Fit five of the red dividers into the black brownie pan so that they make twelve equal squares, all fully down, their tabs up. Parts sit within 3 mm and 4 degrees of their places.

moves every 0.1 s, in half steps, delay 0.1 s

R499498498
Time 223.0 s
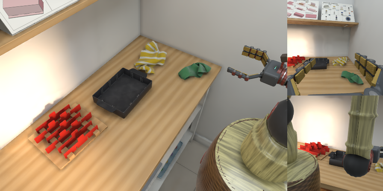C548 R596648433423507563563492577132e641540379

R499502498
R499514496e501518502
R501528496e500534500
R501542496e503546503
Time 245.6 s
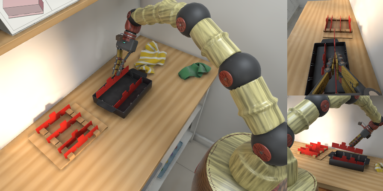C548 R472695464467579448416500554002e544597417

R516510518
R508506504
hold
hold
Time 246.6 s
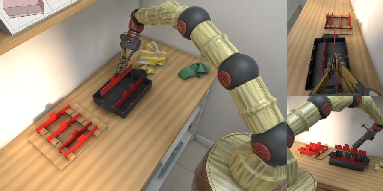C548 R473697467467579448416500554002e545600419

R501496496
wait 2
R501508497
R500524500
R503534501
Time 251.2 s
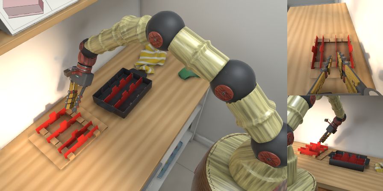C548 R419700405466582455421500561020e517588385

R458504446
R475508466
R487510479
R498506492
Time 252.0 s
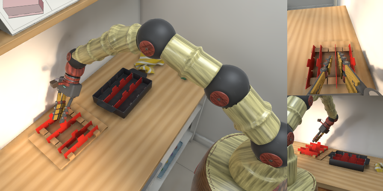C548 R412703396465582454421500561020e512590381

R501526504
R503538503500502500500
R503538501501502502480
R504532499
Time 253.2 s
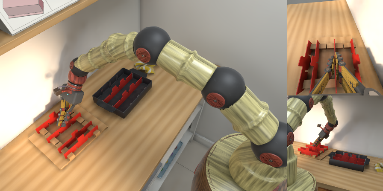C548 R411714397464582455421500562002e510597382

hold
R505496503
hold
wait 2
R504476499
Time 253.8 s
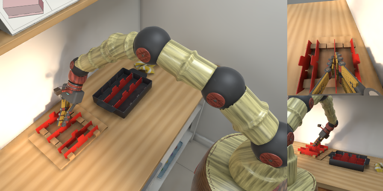C548 R412714397464582455421500562002e510597383

R504454499
R504428501
R504416501
R504424501
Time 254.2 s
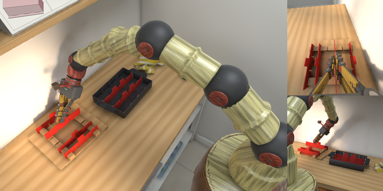C548 R412702397464582455422500562002e513589381

R502446499
R502472499
hold
R503496501
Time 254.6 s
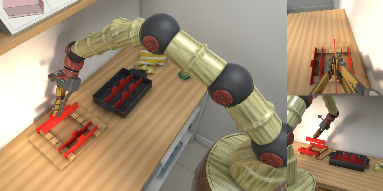C548 R412695397465582455421500562002e514585380

hold
R507494502
R516492512
R529490524500504500500
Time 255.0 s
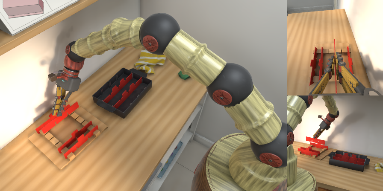C548 R413695398464582455421500562002e515585380

R545488542500516500500
R559490555501526502500
R566492561501532502500
R565496559501536502500
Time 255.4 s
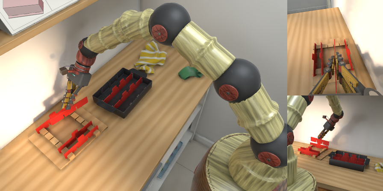C548 R424693409456581461433499574002e524577383

R561498558500538500500
R561498558500538500500
R561496558501538502500
R562496558501538502500
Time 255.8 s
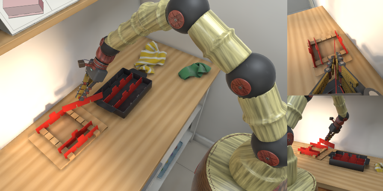C548 R436693422446581475457499590002e534570385

R562496558501538502500
R562496558499538503500
R562496558498538501500
R561498558500538500500
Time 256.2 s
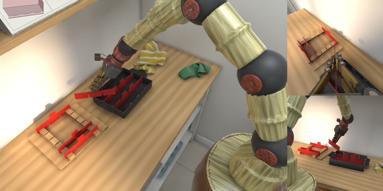C548 R449693434440579491484499599002e542565386

R561496558501538502500
R562496556501538502500
R562496558500538500500
R562498556500538500500
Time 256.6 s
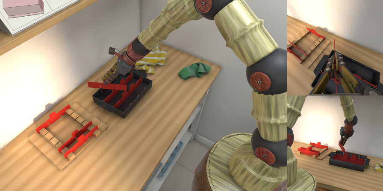C548 R462693447439579508512499599002e550562386

R561498558501540502500
R562498556501540502500
R561496554501538502500
R559498553500534500500
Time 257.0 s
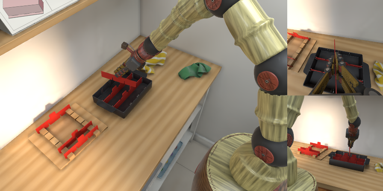C548 R474693460442578525539500592002e555561386

R556502549500528500500
R547506544500520500500
R535510531502512499500
R521510519
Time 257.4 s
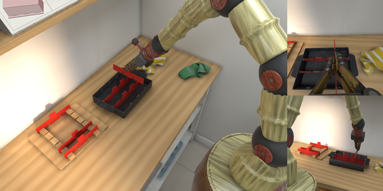C548 R484695470447578533553500585002e559562388

R510506505
hold
hold
hold
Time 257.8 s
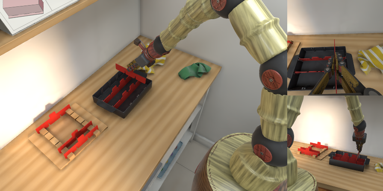C548 R485696471447578534554500584002e559563389

hold
R499498496
R498498494
hold
hold
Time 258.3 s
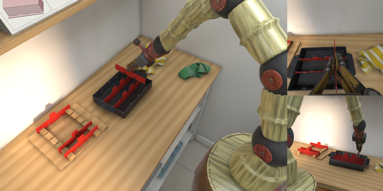C548 R485697470447578534553500584002e559563389

hold
hold
R499512498501500502500
R497526497
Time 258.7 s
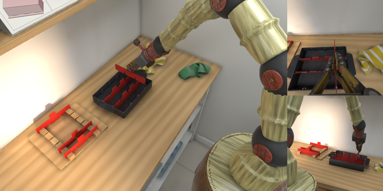C548 R485697470447578534554500584002e558564389

R500534494
R506532494500500500500
R510530491
R510528493
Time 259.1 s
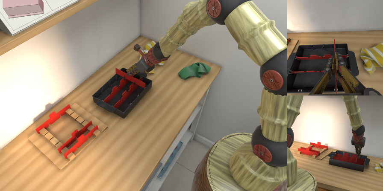C548 R485705470447578533553500585002e558570391

R503530497498500494500
R497536499494500489500
R497542499495500491500
R499538498496500495500
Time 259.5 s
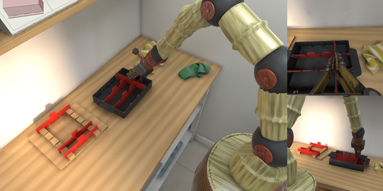C548 R485713470450581531553500585002e554574395

R501512497
R503504495
hold
hold
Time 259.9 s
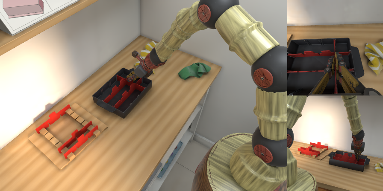C548 R485715470450581531553500585002e553575395

R501502496499500498514
R503502495499500498507
hold
hold
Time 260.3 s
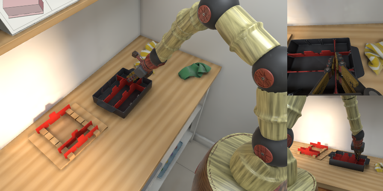C548 R485715470451581531553500585003e553575395

hold
hold
R501494497
hold
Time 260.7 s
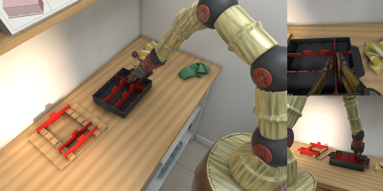C548 R485716470451582531553500585013e553575396

hold
hold
R501480496
R501458496500500500507
R495438491
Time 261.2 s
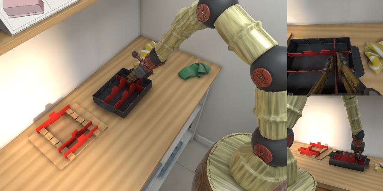C548 R485713470451582531553500585013e554572395

R491434478500496500500
R477444453500486500500
R463462430500474500500
R456482420499466498500
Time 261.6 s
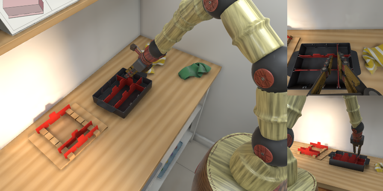C548 R481701463449582527547500588020e554563389

R456490422500462500500
R459498423498460501500
R459496425498460501500
R461498422500460500500
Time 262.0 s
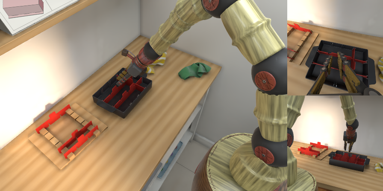C548 R472700447444582513522500598020e551561386

R461498422500460500500
R460498420500460500500
R459496423500460500500
R461498422498460501500
